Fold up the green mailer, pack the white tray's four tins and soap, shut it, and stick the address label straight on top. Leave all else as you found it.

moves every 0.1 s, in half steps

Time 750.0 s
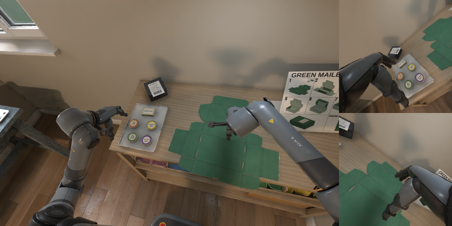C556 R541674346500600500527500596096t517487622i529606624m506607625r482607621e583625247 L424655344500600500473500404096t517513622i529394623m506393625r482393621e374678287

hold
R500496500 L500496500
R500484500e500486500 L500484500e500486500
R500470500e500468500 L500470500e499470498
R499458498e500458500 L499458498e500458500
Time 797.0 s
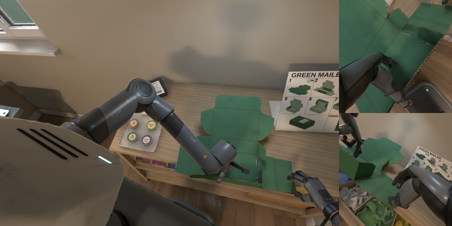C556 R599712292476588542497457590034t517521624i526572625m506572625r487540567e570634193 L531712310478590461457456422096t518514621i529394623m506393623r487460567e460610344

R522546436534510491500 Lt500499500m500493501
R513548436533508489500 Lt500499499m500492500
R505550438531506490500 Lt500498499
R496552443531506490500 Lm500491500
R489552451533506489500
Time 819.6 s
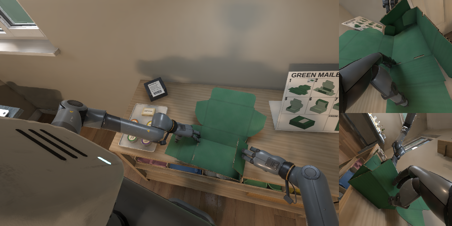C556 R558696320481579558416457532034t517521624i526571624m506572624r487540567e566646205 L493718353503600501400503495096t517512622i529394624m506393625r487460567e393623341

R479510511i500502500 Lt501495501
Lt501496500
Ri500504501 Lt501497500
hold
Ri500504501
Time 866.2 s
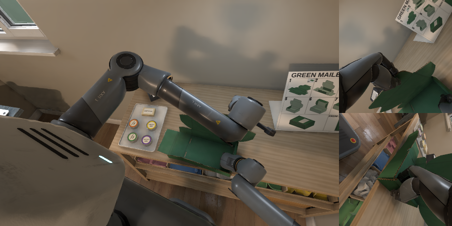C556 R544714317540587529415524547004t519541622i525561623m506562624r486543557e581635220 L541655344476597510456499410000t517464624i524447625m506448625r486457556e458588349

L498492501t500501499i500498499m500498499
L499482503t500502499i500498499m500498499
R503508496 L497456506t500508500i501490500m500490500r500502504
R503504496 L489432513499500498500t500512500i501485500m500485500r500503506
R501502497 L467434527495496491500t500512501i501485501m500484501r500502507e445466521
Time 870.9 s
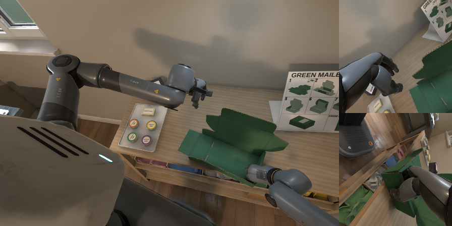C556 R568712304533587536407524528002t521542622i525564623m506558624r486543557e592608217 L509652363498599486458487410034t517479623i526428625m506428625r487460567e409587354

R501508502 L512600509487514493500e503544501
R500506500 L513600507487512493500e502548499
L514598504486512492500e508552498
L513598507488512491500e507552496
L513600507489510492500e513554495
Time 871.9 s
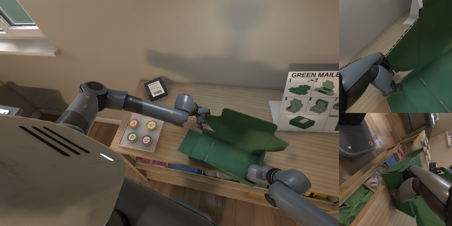C556 R567713305533587536407524528003t521542622i525564623m506558624r486543557e592608217 L515705365505594466441476423034t517479623i526428625m506428625r487460567e416614352

L477548469502490495500
L464524458502482495500
L456508453501476497500
L458502452501476497500e453518480
L464500454499478498500
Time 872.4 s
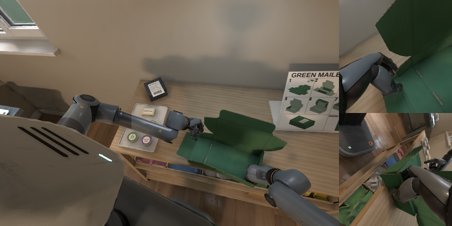C556 R567713305533587536407524527003t521542622i525563623m506559624r486543557e592609217 L506709353515594470455479413035t517479623i526427625m506428625r487460567e405623346

R502500499499500498500 L468502458498480501500
L474502464500484500500
L479502466500486500500i500502500
R501502502 L481502469498488501500
R501504502 L488500482i500502499
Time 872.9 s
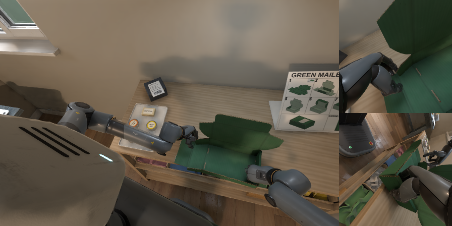C556 R568713304533587536407525527004t520541622i525562623m506560624r486543557e592608217 L500709344519594471468478408035t517479623i526427625m506428625r487460567e398627341

R500508500t503534480 L496500493501498502500i500502499
R500514500 Li500502499
R500516500
R502516499 L501502502
R502516499 Li500502500
hold
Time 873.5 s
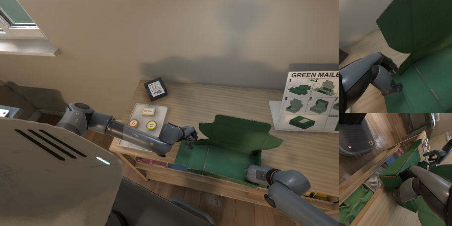C556 R567714305534587537407525527003t520540622i525561623m506559623r486543557e592609217 L499709344519594472468479408034t517479623i526428624m506428625r487460567e398628341

hold
R502508499 L513500502
R502502499 L526500502
R501496502 L532500501
R500492500 L529500498
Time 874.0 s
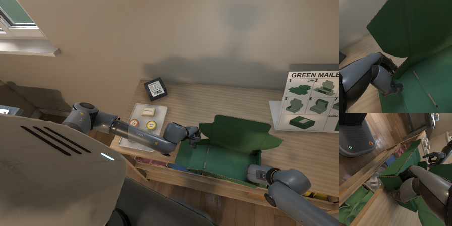C556 R568713305533587536407525527004t520541622i525562623m506559624r486543557e592609217 L504709344518594472468479408034t517479623i526429624m506428625r487460567e401629341

R500490500 L513498491499496498500e513502502
L495498487499492498500i500500501
L488500482500492500500
L487500480500492500500i500501500
L490500482500494500500
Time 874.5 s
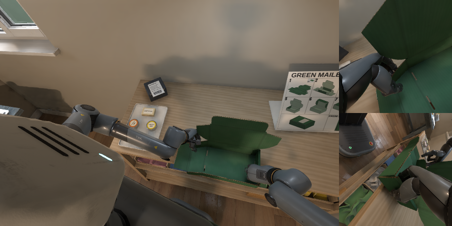C556 R567712305533587536407525527004t519541622i525561623m506560624r486543557e592608217 L503709340521594473475479406034t517479623i526428625m506428625r487460567e401631340

L491502484500494500500
L496500488500496500500
R500502500
R500508500
R500514500 Li500501499
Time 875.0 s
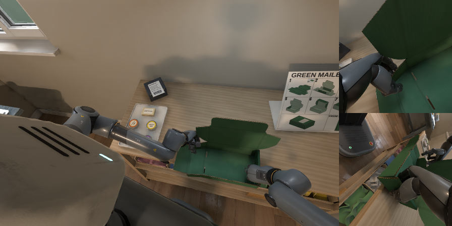C556 R567713304533587536407525527004t519540622i525561623m506560624r486543557e592608217 L503709338521594474477479405034t517479623i526428625m506428625r487460567e400632339

R501516502
R503518501
R502518499 Li500502500
R503518501 L501502502
hold
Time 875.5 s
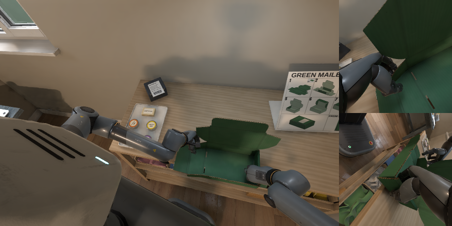C556 R567714305533587537407524527004t519540622i525560622m506559623r486543557e592609217 L503709338521594474477479405035t517479623i526427625m506428625r487460567e401632339

hold
Li500503500
hold
L499504503
hold
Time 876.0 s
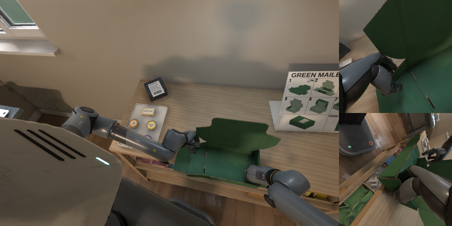C556 R567714305533587537407524527004t519540622i525560622m506559623r486543557e592609218 L502709338521594474477479405034t517479623i526428625m506428625r487460567e400632339

Li500502499
Li500502499
hold
L502502499500498500500
L494506489501484497500
L488510474503472496500
L499508457504468495500e510540472
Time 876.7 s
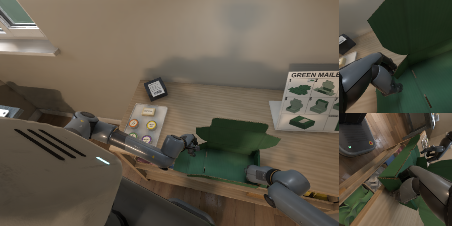C556 R567714305533587537407524527004t519540622i525560622m506559623r486543557e592609218 L501710334527594479490481402034t517479623i526428624m506428625r487460567e399635336

L518506445505470497500
L538508445504472500500
L551510452506472499500
L556508465509468495500i500501501
L554510478511466494500e574542460
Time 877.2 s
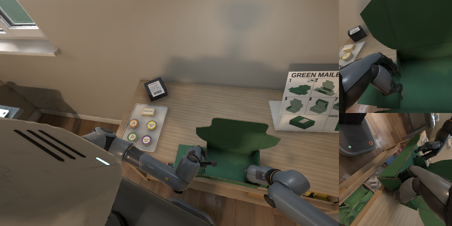C556 R567714305533587537407524527004t519540622i525560622m506559623r486543557e592609218 L512712322534594494518487402034t517479623i526429625m506428625r487460567e413650326

L552510488513468495500i500500501
L552510495514468497500
L547510502514466497500
L545510507514468497500
L541510512515468499500i500499500
